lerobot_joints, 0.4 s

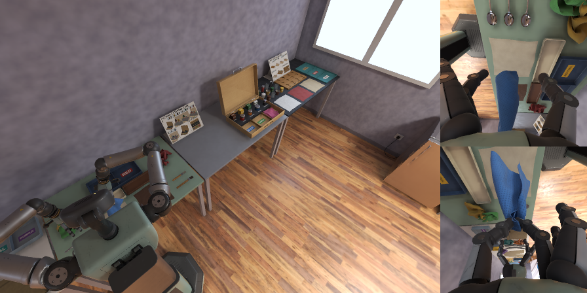R joints 101 29 -93 107 -69 13 -8, 493 -2 380, 0 34 -94, -100 -1 0, 0, tips 0 -7 145, 23 78 145, 0 6 148, -23 78 145. L joints 118 45 -125 111 -62 17 -27, 504 225 324, 0 -14 -99, 100 -1 0, 90, tips 0 55 145, 23 -102 129, 0 -53 147, -23 -103 129. Torso joints 895. Base. Camera -488 -176 1618, 50 -42 -76, -66 -76 -1
{"right_j1.pos": 101.2, "right_j2.pos": 28.7, "right_j3.pos": -92.9, "right_j4.pos": 107.5, "right_j5.pos": -69.3, "right_j6.pos": 13.4, "right_j7.pos": -8.1, "right_grip.pos": 0, "right_thumb_x.pos": 0.0, "right_thumb_y.pos": -7.3, "right_thumb_z.pos": 144.8, "right_index_x.pos": 23.0, "right_index_y.pos": 77.7, "right_index_z.pos": 144.9, "right_middle_x.pos": 0.0, "right_middle_y.pos": 6.4, "right_middle_z.pos": 147.7, "right_ring_x.pos": -23.0, "right_ring_y.pos": 77.7, "right_ring_z.pos": 145.0, "left_j1.pos": 118.4, "left_j2.pos": 45.3, "left_j3.pos": -125.3, "left_j4.pos": 111.0, "left_j5.pos": -62.4, "left_j6.pos": 16.9, "left_j7.pos": -26.7, "left_grip.pos": 71, "left_thumb_x.pos": 0.0, "left_thumb_y.pos": 54.7, "left_thumb_z.pos": 145.2, "left_index_x.pos": 23.0, "left_index_y.pos": -102.5, "left_index_z.pos": 129.4, "left_middle_x.pos": 0.0, "left_middle_y.pos": -53.0, "left_middle_z.pos": 146.8, "left_ring_x.pos": -23.0, "left_ring_y.pos": -102.7, "left_ring_z.pos": 128.8, "t1.pos": 895.2, "forward.pos": 0.0, "left.pos": 0.0, "turn_left.pos": 0.0}

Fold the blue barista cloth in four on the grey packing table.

{"right_j1.pos": 104.6, "right_j2.pos": 33.8, "right_j3.pos": -90.1, "right_j4.pos": 106.1, "right_j5.pos": -71.7, "right_j6.pos": 20.0, "right_j7.pos": -12.3, "right_grip.pos": 0, "right_thumb_x.pos": 0.0, "right_thumb_y.pos": 14.6, "right_thumb_z.pos": 132.3, "right_index_x.pos": 23.0, "right_index_y.pos": 77.8, "right_index_z.pos": 144.8, "right_middle_x.pos": 0.0, "right_middle_y.pos": -28.1, "right_middle_z.pos": 125.1, "right_ring_x.pos": -23.0, "right_ring_y.pos": 78.3, "right_ring_z.pos": 145.2, "left_j1.pos": 118.4, "left_j2.pos": 45.3, "left_j3.pos": -125.3, "left_j4.pos": 111.0, "left_j5.pos": -62.4, "left_j6.pos": 16.9, "left_j7.pos": -26.7, "left_grip.pos": 72, "left_thumb_x.pos": 0.0, "left_thumb_y.pos": 54.3, "left_thumb_z.pos": 145.2, "left_index_x.pos": 23.0, "left_index_y.pos": -102.4, "left_index_z.pos": 129.5, "left_middle_x.pos": 0.0, "left_middle_y.pos": -52.7, "left_middle_z.pos": 146.8, "left_ring_x.pos": -23.0, "left_ring_y.pos": -102.7, "left_ring_z.pos": 128.7, "t1.pos": 895.2, "forward.pos": -0.1, "left.pos": 0.0, "turn_left.pos": 0.0}
